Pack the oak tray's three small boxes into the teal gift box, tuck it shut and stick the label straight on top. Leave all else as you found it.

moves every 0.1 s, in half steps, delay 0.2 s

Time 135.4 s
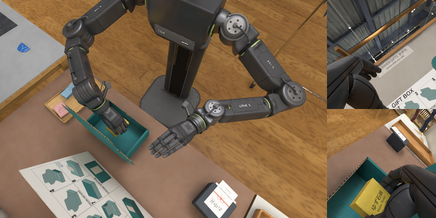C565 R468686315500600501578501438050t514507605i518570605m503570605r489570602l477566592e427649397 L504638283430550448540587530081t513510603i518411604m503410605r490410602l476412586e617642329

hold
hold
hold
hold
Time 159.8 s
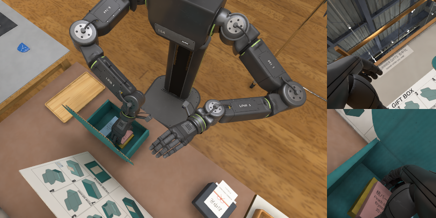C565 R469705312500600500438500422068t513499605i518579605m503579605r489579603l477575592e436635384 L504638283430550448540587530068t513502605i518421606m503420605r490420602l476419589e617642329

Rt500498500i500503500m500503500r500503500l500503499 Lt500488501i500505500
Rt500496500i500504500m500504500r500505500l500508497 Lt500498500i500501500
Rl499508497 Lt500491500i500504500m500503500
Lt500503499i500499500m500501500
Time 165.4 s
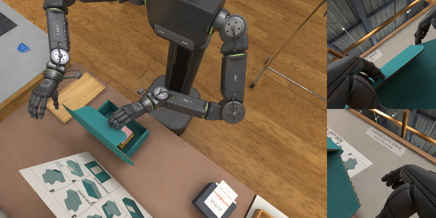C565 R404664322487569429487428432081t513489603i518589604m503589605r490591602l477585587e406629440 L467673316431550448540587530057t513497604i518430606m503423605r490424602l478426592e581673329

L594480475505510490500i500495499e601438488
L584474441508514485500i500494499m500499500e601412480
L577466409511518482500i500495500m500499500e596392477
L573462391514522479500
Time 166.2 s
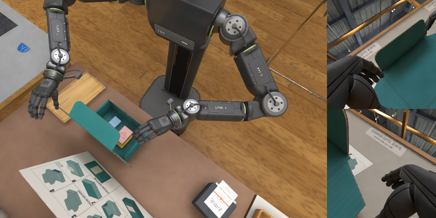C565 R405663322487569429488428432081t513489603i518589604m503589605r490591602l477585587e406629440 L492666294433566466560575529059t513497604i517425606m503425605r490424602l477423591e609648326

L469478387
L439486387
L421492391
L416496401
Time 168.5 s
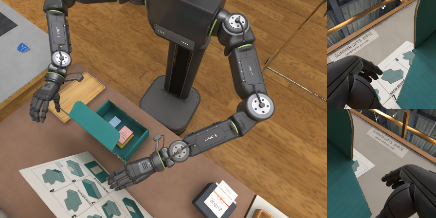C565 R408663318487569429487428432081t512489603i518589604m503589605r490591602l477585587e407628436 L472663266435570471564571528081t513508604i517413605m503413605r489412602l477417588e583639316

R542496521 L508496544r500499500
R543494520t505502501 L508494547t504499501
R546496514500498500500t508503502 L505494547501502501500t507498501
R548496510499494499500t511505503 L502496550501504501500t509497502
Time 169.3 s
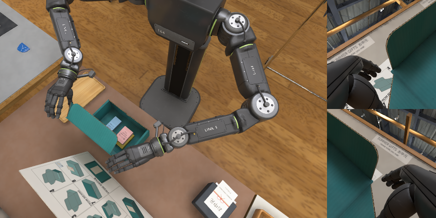C565 R420662322490569428492427432081t514489603i518589604m503589605r490591602l477585587e407626439 L473662279433569474565572525081t514510603i517411604m503410605r489410602l477415587e589641317

R550496492492464500500 L484496548498534510500t502498501
R546494485493458498500t502501501 L474492543498542507500t501499500
R543494476499454501500t501502501 L465492535500546503500t501499500e455492490
R536498472504454502500t501503501 L462494527500548497500t501498500e441484486
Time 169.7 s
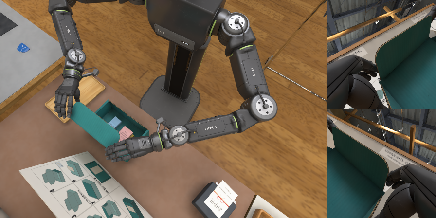C565 R429661321504565424504424435081t516489603i518589604m503589605r490591602l477586587e407632439 L471662287426566485565575512081t514511603i517411604m503410605r489410602l477414587e589644317

R522508468507460502500t501503501 L463506516502544493500t501497501
R505520470508468500500t500504501e537628466 L466514504500538492500
R496520481506478500500 L477516499t502496502
L487510498500514497500
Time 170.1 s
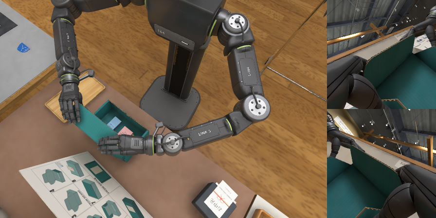C565 R434662316522568430521427435081t515490603i518590604m503589605r490591602l477586587e409646435 L464662291427568505568573495081t514511603i517411604m503410605r489410602l477414587e580641315

Rt499502501i500498501 Lt501497501l500498499
Rt499501500
Rt499501500i500496502 Lt499498501i501501501
Rt499501500 L499500501
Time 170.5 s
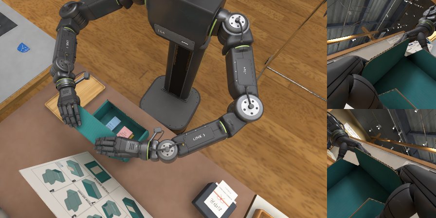C565 R433664315524569432523427435081t514491603i518592603m503589605r490591602l477586587e412654433 L463663291428569508568573492081t515510603i517410604m503410605r489410602l477412586e576641315

Rt499501500i500495502
Rt499501500 Lt499498500
Ri500494502
Ri500494502 Lt499498500i500501500
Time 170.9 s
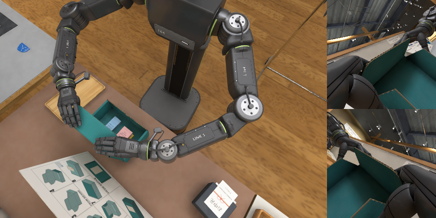C565 R433664315524569432523427435081t513490603i518591603m503589605r490591602l477587586e412654433 L463663291428569508568573492081t514510603i518411604m503410605r489410602l477412586e576641315

Rt500502500i500494502
Rt500503500i500494502 Lt499498501i500501500
hold
Rt500503501
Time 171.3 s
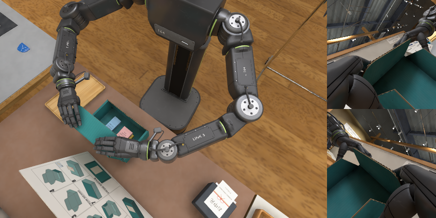C565 R433664315524569432523427435081t513490603i518591604m503589605r490591602l477587586e412654433 L463664291428569508568573492081t513511603i518411604m503410605r489410602l477412586e576641315

Rt500503501i500493503
Lt500497500i500502500
Li500503501
Li500500501
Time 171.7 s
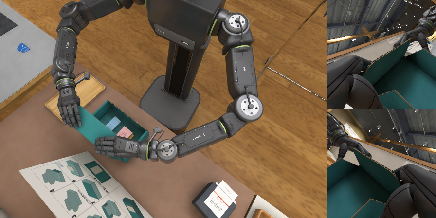C565 R433664315524569431523427436081t513490603i518589604m503589605r490591602l477587586e412654433 L463663291428569508568573492081t512511603i518412604m503410605r489410602l477412586e576641315

Lt500497501i500499500
Lt501497501i500499500
Ri500496501 Lt501496501i500499500
Lt501495502
Ri500497501 Lt502494502
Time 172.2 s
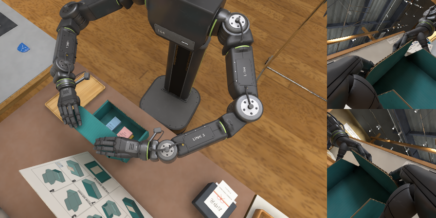C565 R433664315524569431523427436081t513491603i518588605m503589605r490591602l477587586e412654433 L463664291428569508568573492081t512510603i518411604m503410605r489410602l477412586e576641315

hold
Ri500498501
Ri500498501 Lt502495501
Ri500498501
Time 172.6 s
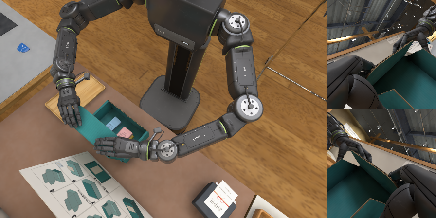C565 R433664315524569431523427436081t513491603i517587605m503589605r490591602l477587586e412654433 L463664290428569508568573492081t512508604i518411604m503410605r489410602l477412586e576641315

Ri500498501
Lt502497500
Ri501498501 Lt502498500
Lt502499500
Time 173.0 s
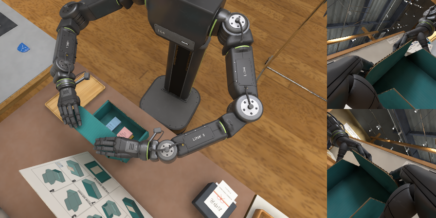C565 R433664315524569431523427435081t513491603i517589604m503589605r490591602l477587586e412654434 L463664290428569508568573492081t512508604i518411604m503410605r489410602l477412586e576641315

Lt502499500
hold
hold
Re496488496
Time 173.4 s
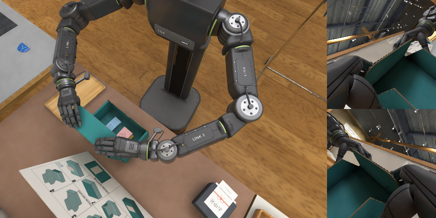C565 R433664315524569431523427435081t513491603i518589604m503589605r490591602l477587586e412654434 L463664291428569508568573492081t513508603i518411604m503410605r489410602l477412586e576641315

Re490470495
Re486456494
Ri500497501e486452494
Re488452492 Lt501498500
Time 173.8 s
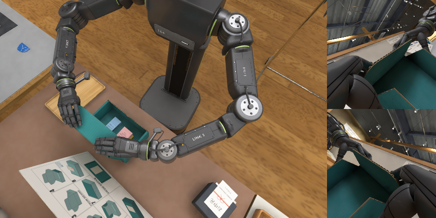C565 R433664315524568431523427436081t513491603i518589604m503589605r490591602l477587586e411650433 L463664291428569508568573492081t514509603i518411604m503410605r489410602l477412586e576641315

Re490458493
Re493464493
Re495466491 Lt500498501
Re495464491
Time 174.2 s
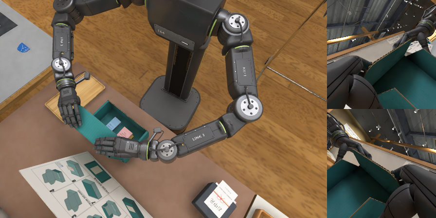C565 R433664315524568431523427436081t513491603i518590604m503589605r490591602l477587586e409643433 L463664290428569508568573492081t514508603i518411604m503410605r489410602l477412586e576641315

Re496468490 Lt500497501
Re496464490
Re498466489 Lt500498500
Re498458486
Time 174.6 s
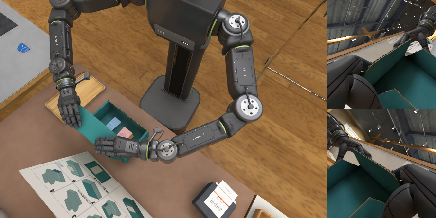C565 R433664315524568431523427436081t513491603i518590604m503589605r490591602l477587586e408638432 L463663291428569508568573492081t513509603i518411604m503410605r489410602l477412586e576641315

Re499454482 Lt500498500
R504500502i501496502e499450484 L503500503
R514504515497500503500e499478501 L512502516497498503500
R526510531493500507500e498516521 L523508533493498507500
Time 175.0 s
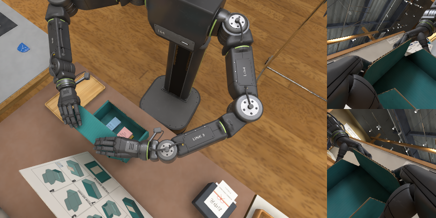C565 R433664315525568431523427436081t513491603i517590604m503589605r490591602l477587586e408631430 L463664291428569508568573492081t513508603i518411604m503410605r489410602l477412586e576641315

R537516545487500509500e498554542 L534514548488500511500
R542520551483500514500i500496501e502576552 L538518555483500514500
R543526553480500516500e506582554 L539524557480500516500
R541530552477500519500e512584554 L540528555477500519500
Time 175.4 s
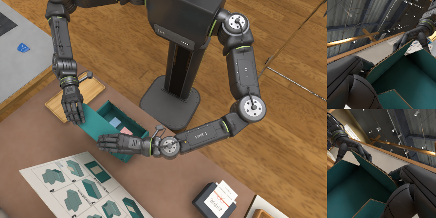C565 R437665319522566428526425439081t511492603i518589604m503590605r490591602l477587586e407636436 L466665295425566504566575489081t512508603i518410604m503410605r489410602l477412586e583645317

R539534551475500520500t502502500 L539532554475502520500t502499500m500501500
R538536550478500520500 L538534550477502519500
R531530542490494512500i500498501m500498500 L534528539486506508500
R521520535508488503500t502501500 L530520527499512493500m501503501
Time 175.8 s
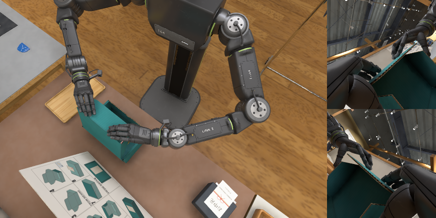C565 R444669328515557419535420450081t512493603i518588605m503592605r490591602l477587586e409648445 L473669304418557496557579478081t512507603i518410604m503408605r489410602l477412586e591656322

R513512526524482494500t503500500m500497500 L523512516511518479500t502500500
R509506522534480487500i500498501m500496501 L521506511519522471500m500504501
R505504520540478485500i499499500r499499500 L518504508524522464500m500505501
R502504520544480486500m500495501r499498500 L518502508524522461500
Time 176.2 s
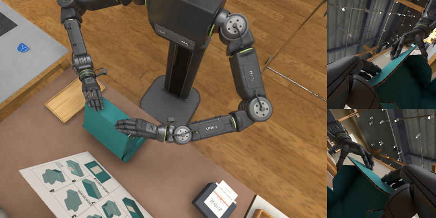C565 R447672333522562425538423448081t514493603i518588605m503592604r490591602l477587586e408642446 L477672308422562503560576475081t513507602i518411604m504408605r489410602l477412586e594652321

R502504523546488493500 L521502508519512458500m500506501
R502506526545500502500i500502499r500498500 L524502511512500457500m500507502
R505504528545510510500t500501500i500503499m500494502 L528502512502490455500
R509502530545518516500t499500501i500504498m499493502 L529500514495482453500t500500501m498508502
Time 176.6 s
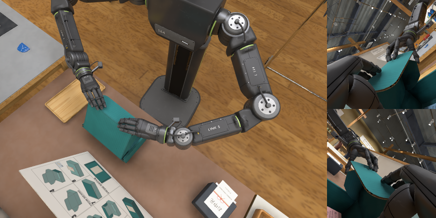C565 R448672336531573440539432438081t515492603i517585605m504592604r489590602l477587586e406626442 L480672310435574516570567477081t514508602i518411604m505407604r489410602l477412586e593640318

R514500533545522519500t498498501m499493502 L530500518492478453500t499503501
R517502533543524520500t498497501r500501500 L529502519492476456500m498507501
R519504532542524519500t499498500m499494501 L529504519492476456500t499502500
R517504530540524517500e517432474 L529506519493476457500
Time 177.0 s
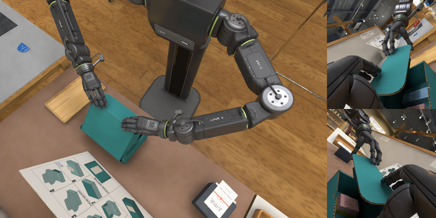C565 R449673341521588457537452420081t513491604i517586605m504589606r489589602l477587586e407615442 L485673313454588510586548482081t514509603i518411604m504411606r489410602l477412586e594621317

R512504524531518512500t500499500m499497501e514450476 L525504512496482466500m499502500
Re509468483 L518502505497488479500m500501500
R505500509510504505500m499500500 L510500502m500499500
hold
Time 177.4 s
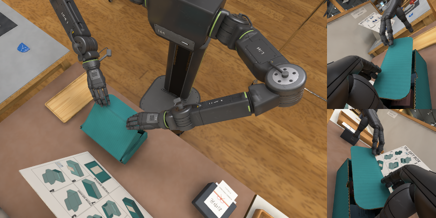C565 R451674346509596473530472409081t513490603i517586605m503586606r489590602l477587586e409606439 L489674315471596503595529492081t513511603i518411604m502414606r489410602l477412586e587602319

hold
R501500501m501500500 Lm500499500
Lm500499500
Rm501501499 Lm500498500
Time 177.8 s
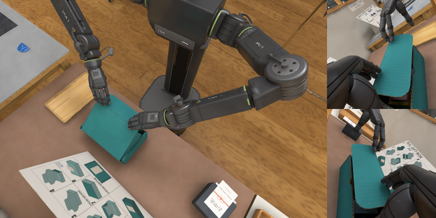C565 R451674347507597476529475408081t513489603i517586605m502587606r489590602l477587586e410605438 L490674315474597502596526493081t513511603i518411604m503413606r489410602l477412586e586600320

Rm501501499
Rm501501499 Lm501498499
R501502501m500501500
Rm500501500
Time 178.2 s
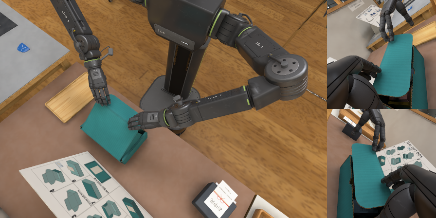C565 R451675347507597476529475408081t513489603i517586605m503589605r489590602l477587586e410605438 L490674315474597502596526493081t513511603i518411604m503411605r489410602l477412586e586599320

hold
hold
R510486490503512500500t500502501i500499500m500497501r500497500l500498501e496518493
R521476478506526500500t500508501i500494500m500491500r500491500l500494503e495526477
R541476453507540502500t500512501i500491500m500487500r500487500l500491504e502526435
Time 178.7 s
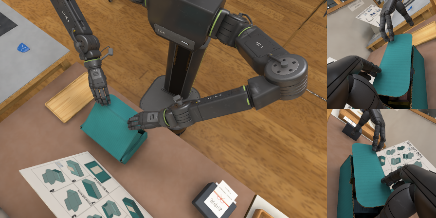C565 R451675347507597476529474408081t513489603i517586605m503589605r489590602l477587586e409606438 L490674315474597502596526493081t513511603i518411604m504410605r489410602l477412586e586599320

R558484430506546500500t500508502i500497500m500501500r500495500l500499501e517518392 Lm499501501
R574492412506550500500t500512503i500499501m500500501r500497500l500501500e535510356
R580498407503550500500t500495500i500500499m500497500r500497500l499500500e552502345 L501498499
R571510421503542500500t500498499i500499499m500496500l500498501e555510362 L491490487500502500500
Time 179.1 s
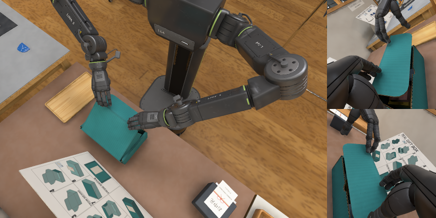C565 R457672339502598479510479403068t513500605i517579606m503582605r489580602l477578591e411609425 L490674315474597502596526493081t513511603i518411604m503410605r489410602l477412586e586599320

R555520441501532501500t500500498m500496500e549512394 L476486471500504500500
R534518466t500505500i500499500e532514435 L455498449499508499500
Rt500505501i500495501m500497500r500496500l500497501 L439520428499510499500
R506504495t500501501i501496501 L427536412499512499500
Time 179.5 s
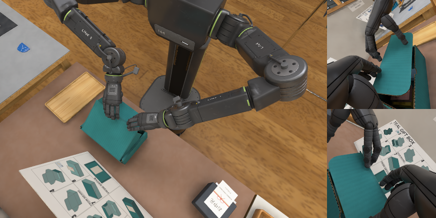C565 R467674327497598482487482403064t513502605i517578605m503578606r489576602l477577591e419610406 L487673311475597502596525491081t513510603i518411604m503411606r489410602l477412586e584602319

Rt500503500i501495500m500497499r500495500l500496501 L421546404499514499500
L419550401500516500500
Rm500498500 L419552404500516500500
Rt500503500i500497500m500498500r500498500l500498500 L425562414500514500500
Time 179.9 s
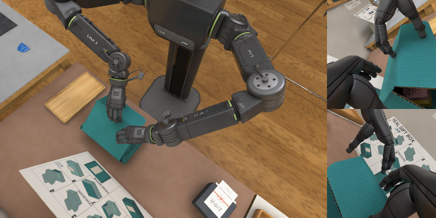C565 R468675326497598481486481403058t513504606i517574606m503575605r489571602l477573592e420610405 L475679296477597504596524483081t513510603i518411604m503411606r489410602l477412586e571616315

Ri500497500m500498500 L436576428499510501500
Rt500503500m500498500r500498500 L458592455
Ri500496500l500499500 L478600477
Rm500499500 L497584497
